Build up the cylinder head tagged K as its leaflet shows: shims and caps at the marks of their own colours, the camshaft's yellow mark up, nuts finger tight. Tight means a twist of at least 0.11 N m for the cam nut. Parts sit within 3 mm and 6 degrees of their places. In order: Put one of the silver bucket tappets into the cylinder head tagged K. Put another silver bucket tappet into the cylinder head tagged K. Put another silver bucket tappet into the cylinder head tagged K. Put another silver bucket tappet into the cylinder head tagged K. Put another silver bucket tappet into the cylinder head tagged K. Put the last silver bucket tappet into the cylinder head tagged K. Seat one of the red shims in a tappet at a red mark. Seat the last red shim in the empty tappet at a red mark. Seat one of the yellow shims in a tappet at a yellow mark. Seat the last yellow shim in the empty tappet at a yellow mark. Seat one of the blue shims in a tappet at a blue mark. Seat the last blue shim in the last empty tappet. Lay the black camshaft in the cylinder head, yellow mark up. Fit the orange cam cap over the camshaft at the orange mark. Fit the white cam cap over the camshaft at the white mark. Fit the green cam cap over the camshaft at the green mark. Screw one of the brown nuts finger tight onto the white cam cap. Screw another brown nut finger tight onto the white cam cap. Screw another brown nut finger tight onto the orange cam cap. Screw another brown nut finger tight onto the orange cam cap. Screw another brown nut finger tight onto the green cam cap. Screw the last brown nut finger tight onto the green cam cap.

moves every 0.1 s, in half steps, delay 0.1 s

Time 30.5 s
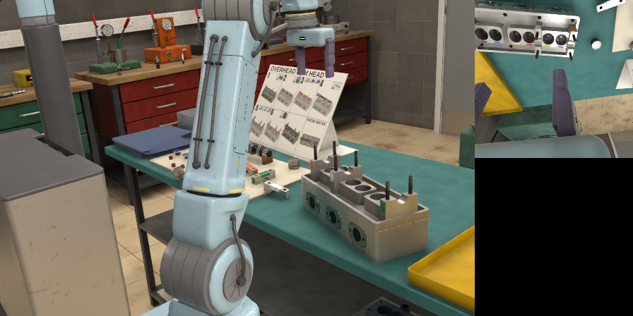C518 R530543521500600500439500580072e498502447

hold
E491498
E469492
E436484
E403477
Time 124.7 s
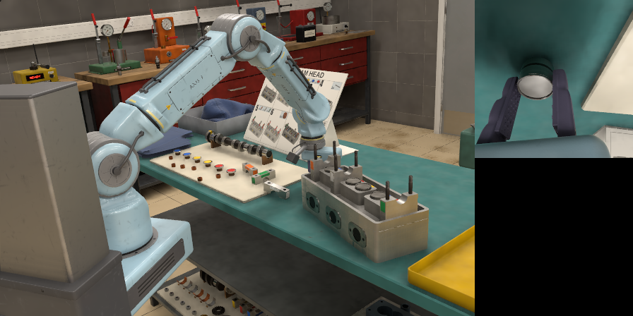C518 R540627574500600501414499551034e495521534

hold
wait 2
R500492500
R500480500
R500466500
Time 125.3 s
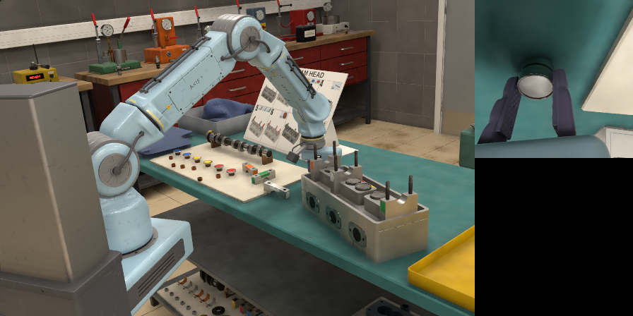C518 R540626574500600500414500551034e494520534

R500454500500498500500
R500442500500496500500
R501430498500496500500
R501420498500496500500
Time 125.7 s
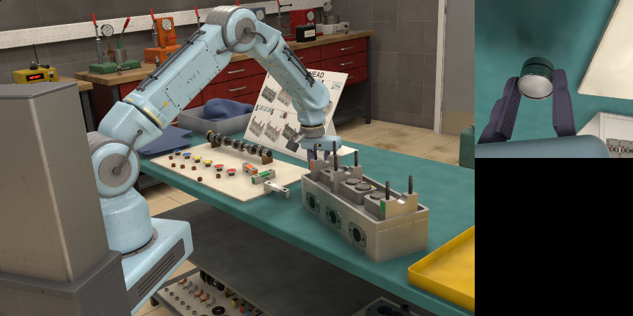C518 R540615574500600500413500550034e491513531

R501414498500496500500
R500410500500496500500
R501408498500496500500
R503414484500494500500
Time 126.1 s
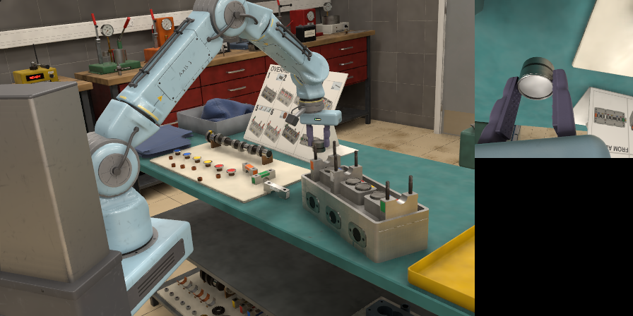C518 R540596574500600501412500547034e485504527

R507422467500490500500
R513442443499484502500
R518470424499478502500
R522488414500476500500
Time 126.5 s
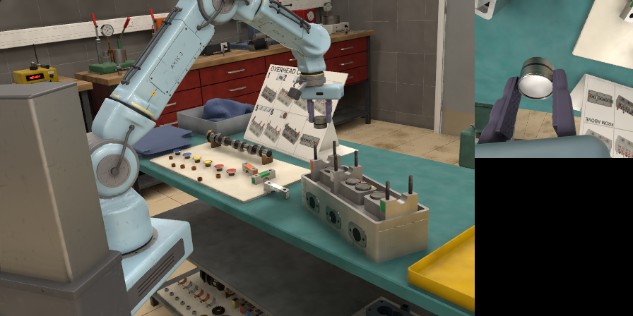C518 R542581565500600500408500538034e483497518

R519494412500476500500
R519496412500478500500
R520496410500478500500
R520496410500478500500
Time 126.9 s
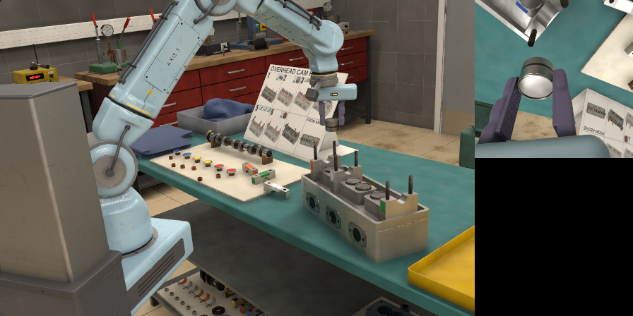C518 R546580546500600500402500522034e483493506

R521498408500478500500
R521498408500478500500
R521498411500478500500e506494445
R521496408498478499500
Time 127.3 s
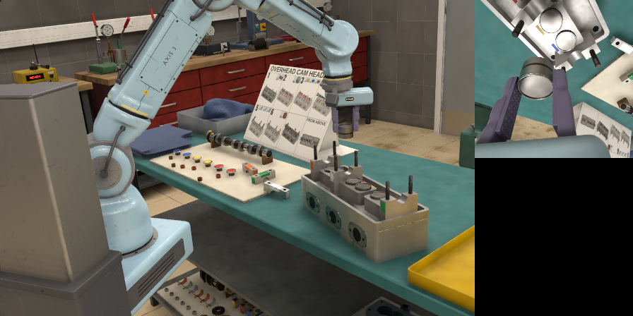C518 R551580526500600500400500504034e485491495

R520496410498478499500
R520496410500476500500
R521498411500478500500
R520498413500478500500
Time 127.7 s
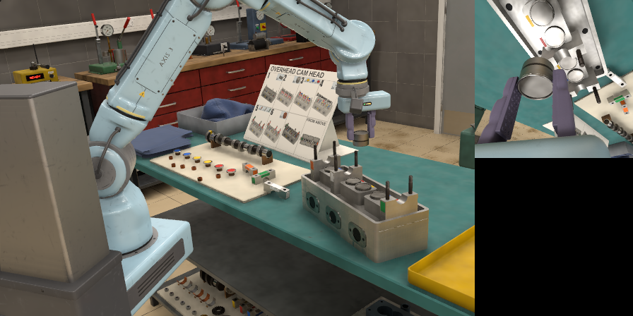C518 R555579506500600500401500487034e486491485

R520498413500478500500
R519508414500476500500
R518522422500476500500
R513542441500486500500
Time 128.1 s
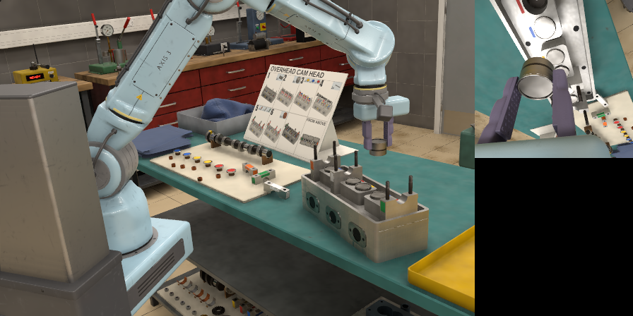C518 R559580487500600500405500470034e488493475

R508554465500496500500
R503554487
R501550496
R498538499
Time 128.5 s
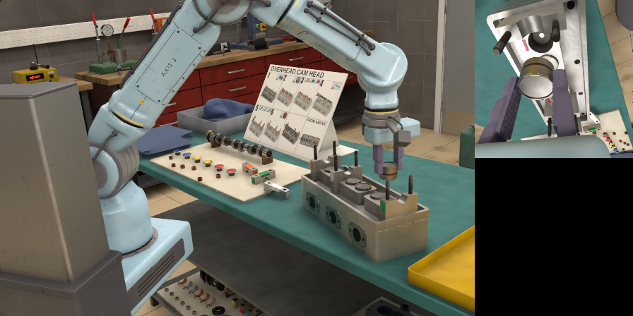C518 R561591481500600500406500466034e493497472

R500524500
R500512500
hold
R500500500
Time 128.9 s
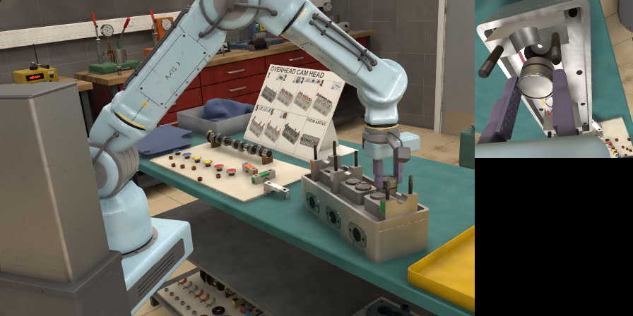C518 R561596481500600500406500466034e494499472

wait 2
R500500500
R501502498
R501506498
R501508496
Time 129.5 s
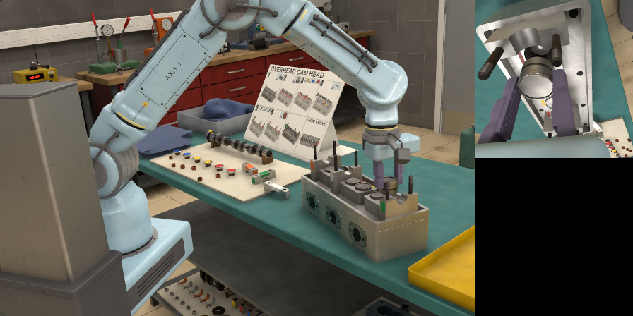C518 R561596480500600500406500466034e494499472

R501510496
R503510497498498499500
R501510498
R501510498
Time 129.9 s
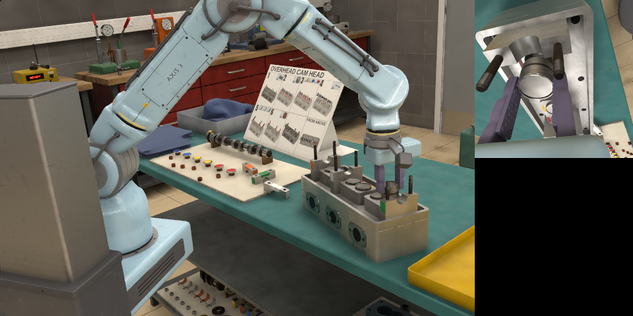C518 R561599480500600499406500465034e495500472

R500510497
R500510500
R500510500
R500510500
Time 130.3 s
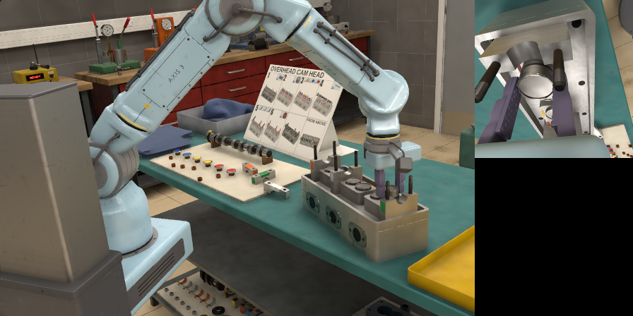C518 R562601479500600499406500465034e496501472

R500508500
R500508500
R500510500
R500510500
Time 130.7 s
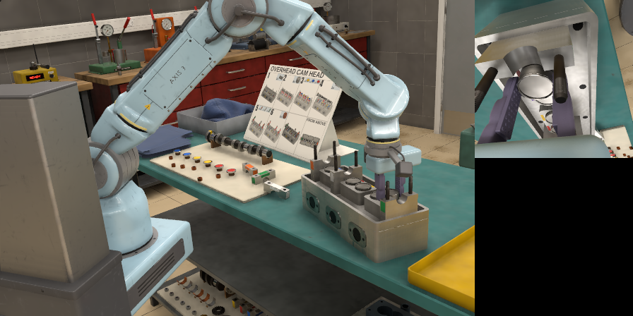C518 R562603479500600500406500465034e497502472

R500508500
R500504500
hold
hold
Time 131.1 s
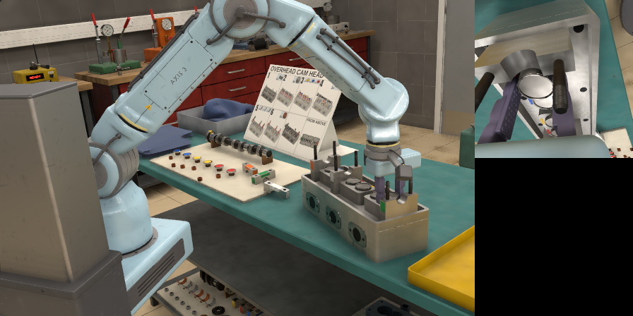C518 R562604479500600500406500465034e498502472

hold
R500500500500500500514
R500500500500500500509
hold
hold
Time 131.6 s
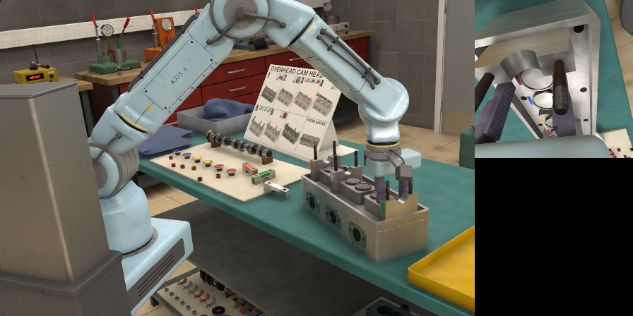C518 R562604479500600500406500465043e498502472

hold
R498500499
hold
R498500499
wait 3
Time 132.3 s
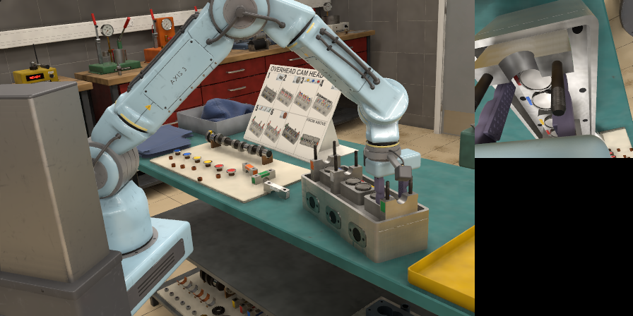C518 R561604479500600500406500465043e498502472

R500488500500500500503
R500474500500500500503
R500456500500500500497
R499442502
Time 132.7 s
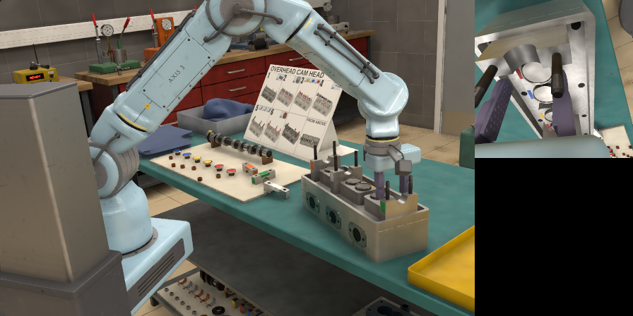C518 R561599479500600499406500465046e495500472

R497424503
R496418507
R480428530
R461452556
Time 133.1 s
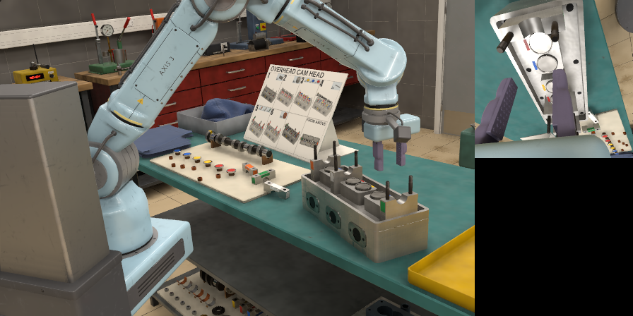C518 R559583482500600500406500465041e488493474

R449476574
R447496580
R444504583
R444502583
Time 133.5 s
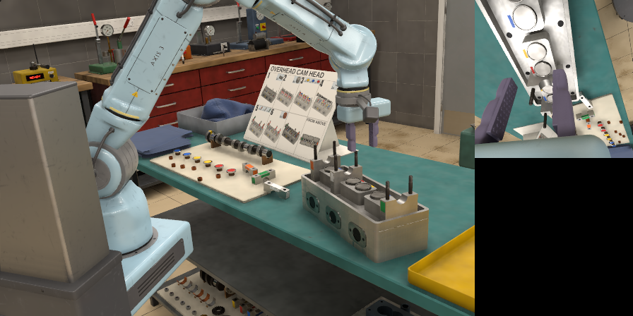C518 R548580499500600499406500465041e480487482

R444502583
R444502583
R441500587
R441500584
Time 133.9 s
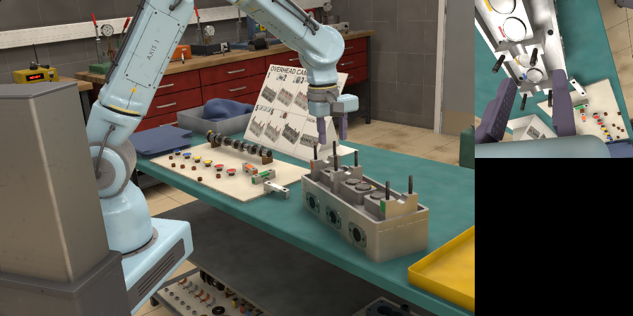C518 R535580518500600499406500465041e474483490

R445504582
R444506583502500501500
R444508583
R442510582
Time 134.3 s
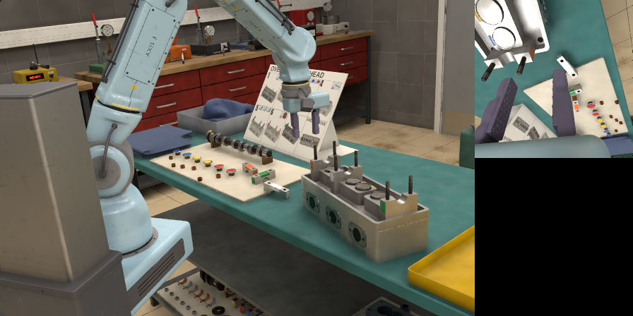C518 R523582536500600500406500465041e470482497

R441514584e493502533
R442516579
R442520579
R444524581
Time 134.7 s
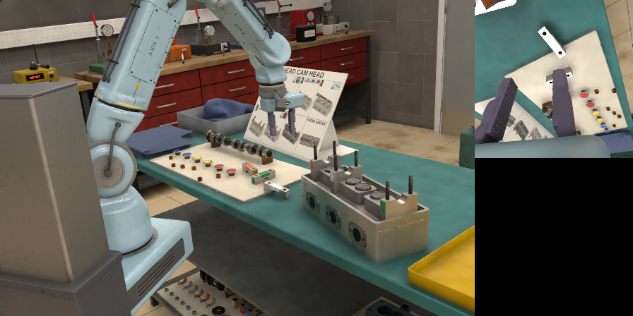C518 R510585553500600500406500465041e468483505

R442526579
R442524579
R442526577
R443526578
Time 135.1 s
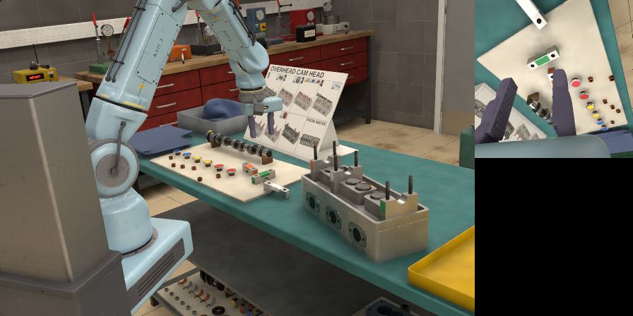C518 R498591571500600500406500465041e467486517

R442526579
R442528579
R445536576
R449544572
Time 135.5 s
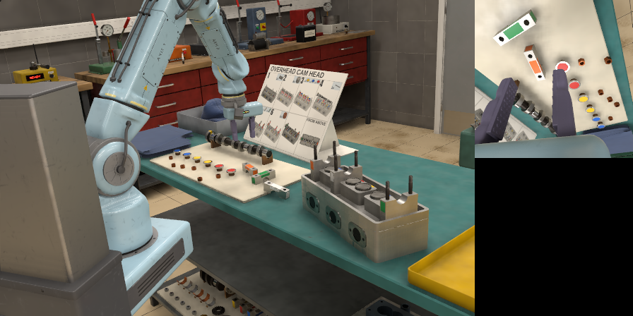C518 R485597587500600500406500465041e466492530

R456558562
R466568550
R479568535
R487562523
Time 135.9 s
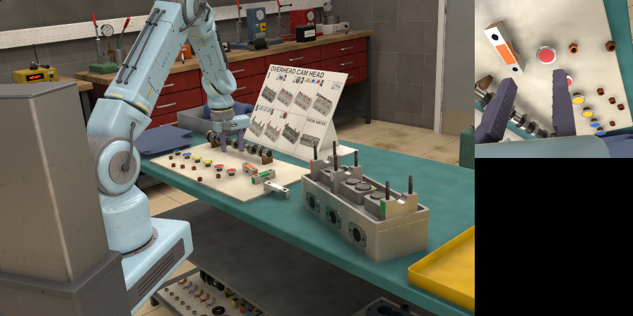C518 R478611599500600500406500465041e465501543

R493544512
R495530506
R497516503
hold
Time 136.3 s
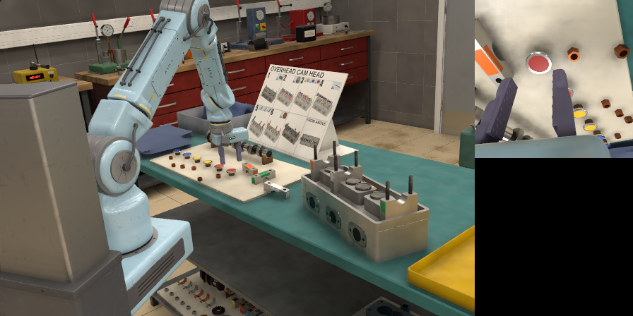C518 R477618601500600500406500465041e466506548

hold
hold
R500504500
R501508498
R501514498
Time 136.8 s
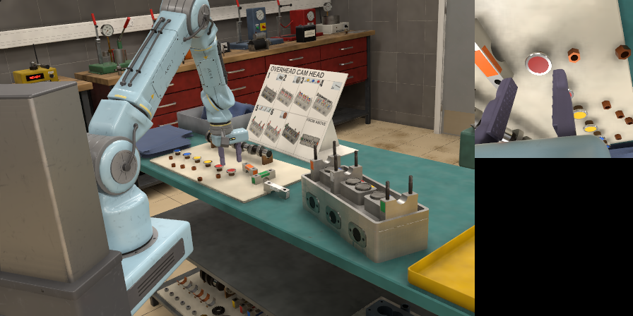C518 R477619601500600500406500465041e466506548

R501518498
R500520500500502500500
R500520500
R502516501
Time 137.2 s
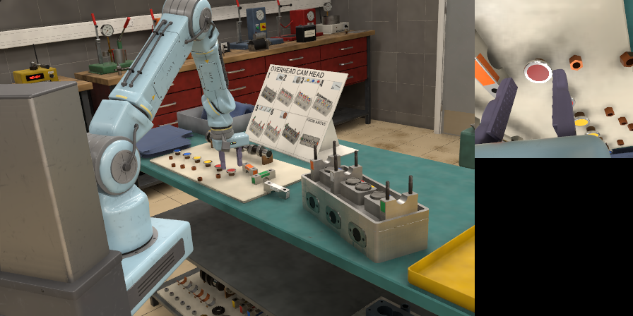C518 R477623600500600500406500466041e467509550

R502510501
R502506501
hold
hold
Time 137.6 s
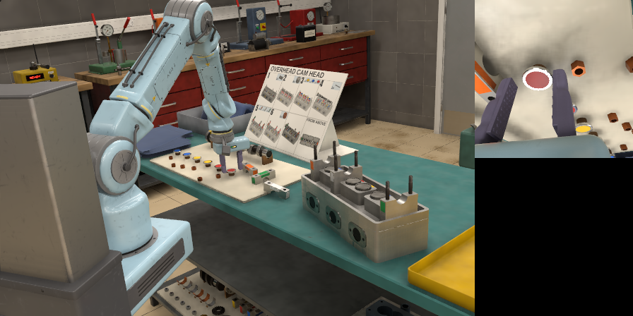C518 R477625601500600500406500466041e467510551

hold
R500498500500500500460
hold
hold
hold
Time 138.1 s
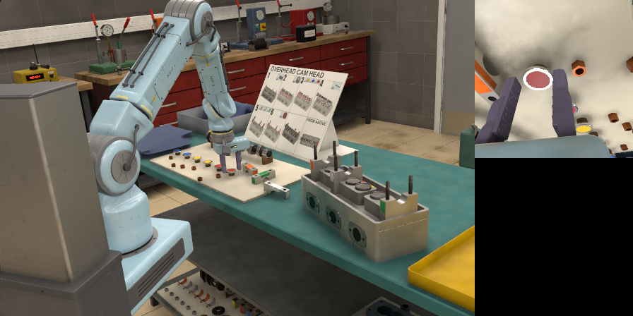C518 R477624601500600500406500466030e467510551

hold
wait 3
R500498500
R500494500
R500490500
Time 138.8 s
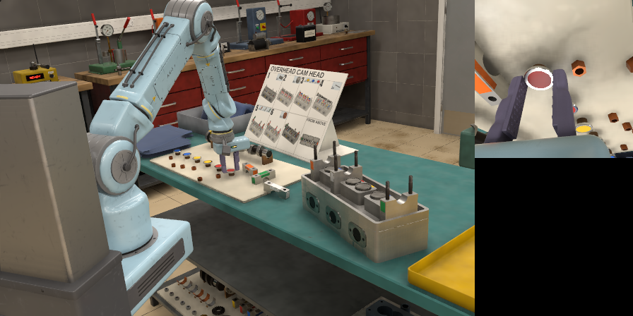C518 R477624601500600500406500466029e467509550

R501488498
R501490498
R500492500
hold
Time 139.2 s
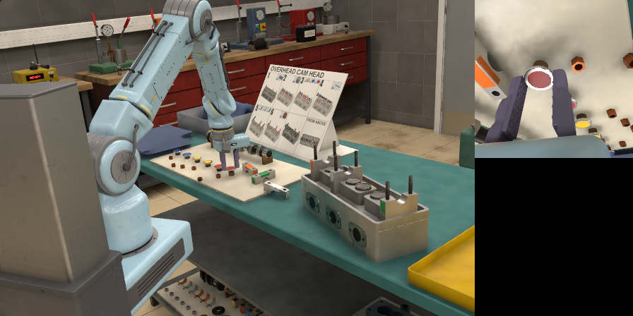C518 R477622600500600500406500466029e467508549

hold
hold
R500492500
R500482500
R500472500
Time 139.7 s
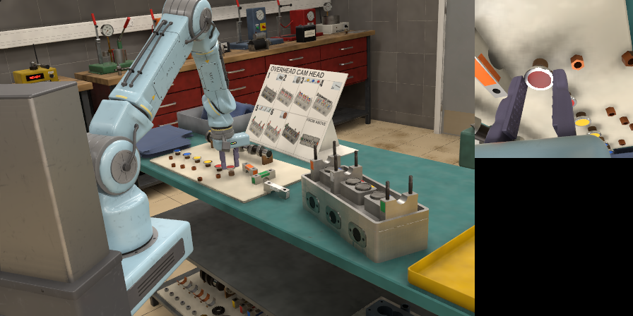C518 R477620601500600500406500466029e466507548

R501464498
R505454494
R511448483
R523448469
